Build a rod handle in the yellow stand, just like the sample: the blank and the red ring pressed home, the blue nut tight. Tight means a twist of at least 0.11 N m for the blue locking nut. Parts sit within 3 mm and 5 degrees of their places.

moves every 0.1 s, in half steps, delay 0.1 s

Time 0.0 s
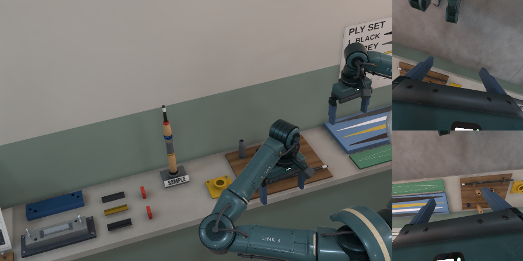C538 R600742558499600500409499459110e669712544 L539753490500600500409500458110e494731439

hold
B501501500
B504505498
B507511496
B511516495
B514520494
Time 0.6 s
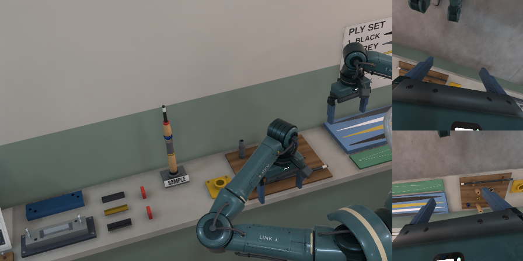C538 R599741558499600500409499460110e667712545 L538753491500600500409500459110e492731440

B517524492
B520528490
B522531489
B524534489
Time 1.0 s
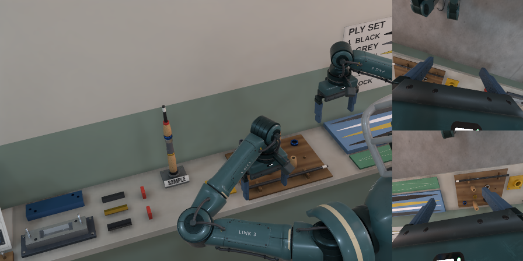C538 R589741561499600500408499462110e657712546 L526753496500600500408500461110e480731446

B525535488
B525536488
B526536488
B525535488
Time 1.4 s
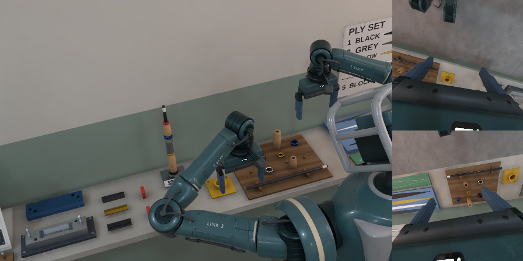C538 R575742566499600500406499465110e643712549 L510753503500600499407500464110e462731455

B524534488
B522532489
B521529490
B518525492
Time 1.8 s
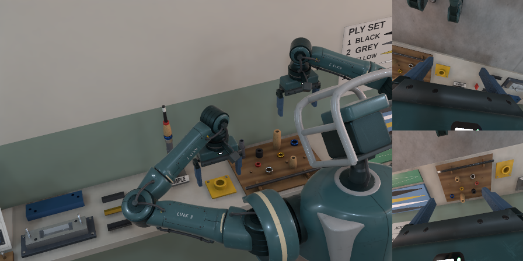C538 R561742572499600500405499469110e629712552 L494753511500600499405500468110e444731464

B515521493
B512517494
B509513496
B505507498
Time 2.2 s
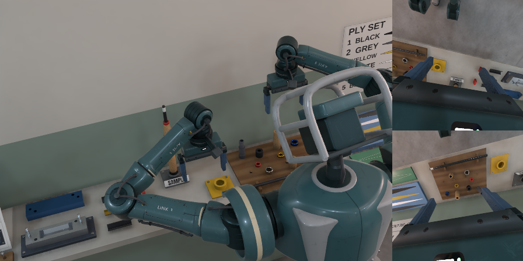C538 R553742576499600500404499471110e620712554 L484753516500600499405500470110e433731471

hold
hold
hold
hold
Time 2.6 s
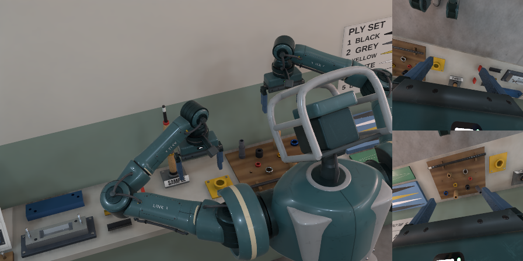C538 R551742576499600500404499471110e618712555 L482753517500600499405500470110e432731472

R514512494496518504460e528504497 L520514511501486501460e504488513
R530524488491538511460e555512496 L541528524503472503460e512476530
R544534485487554518460 L559538534501462504460e522466545
R552542482483568522460 L568546540501454504460e531472560
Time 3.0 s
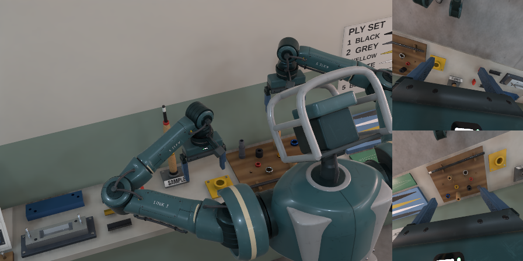C538 R554744575495600497401495485099e624713554 L486756520499600500408499461099e433728475

R557546481481574524460 L570548543504450504460e542490571
R557546481481574524461 L573548543504450504460
R557546481480574522500 L573550543504450504460
R557544483480574522500 L572552544504450504466
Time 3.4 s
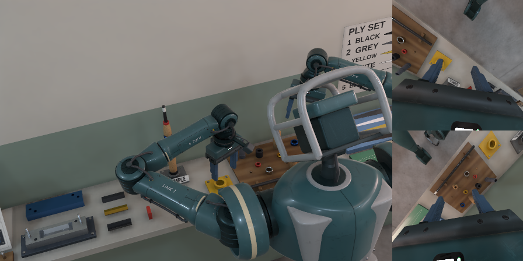C538 R565753572478597492407481532067e646723549 L499765528495600501425497434068e441725491

R557544483483574522500 L572550544504448504500
R557544483483574522500 L573550543504448504500
R558544485481572524500 L573550543504450504500
R560546486481574524500 L573550543504450504500
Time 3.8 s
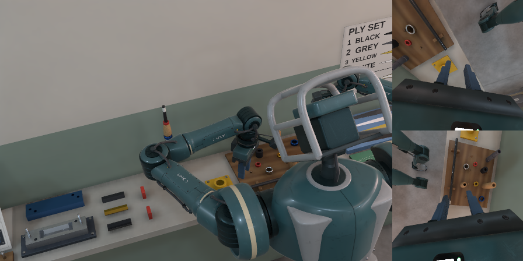C538 R579764568456590499450476583042e668730535 L517778540490599500461496408029e456729506

R561544488480574522500 L573550543504450504500
R559544489480572522500 L573550543504450504500
R558544488483570522500 L570548543504450504500
R557540489484568521500 L568546540504452504500
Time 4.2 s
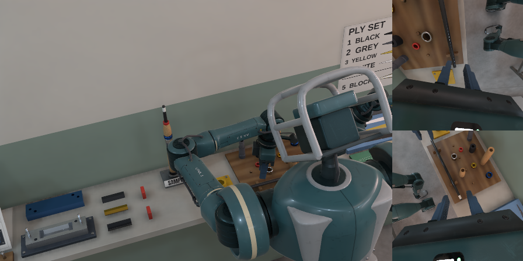C538 R590772566445583512499484599042e683732514 L531788548486599498493497400029e474735517

R545530492487552515500 L553536532504462504500
R531522495490536510500 L538526522503474503500
R514510497496518504500 L517512511
hold
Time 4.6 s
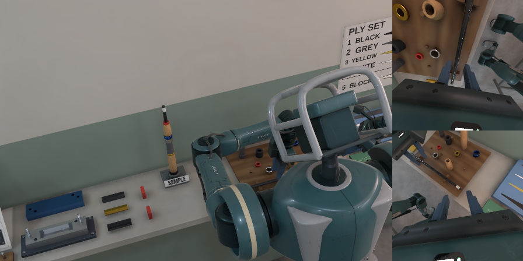C538 R601780564443577529543498590042e689728499 L544797556483598495525500403029e489739521

R500500500500500500500 L500500500
hold
L500502500500498500500
L499514501
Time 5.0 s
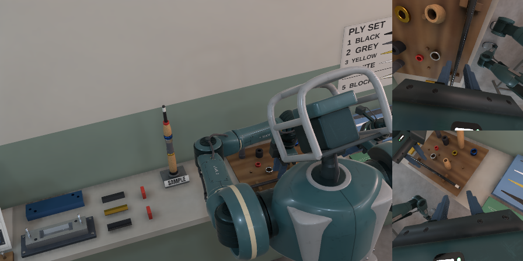C538 R602781564444577531548500588042e689728498 L545798557483598496528500404029e490739521

L496528501500498500500
L497532500499498499500
L497530500
L500528500
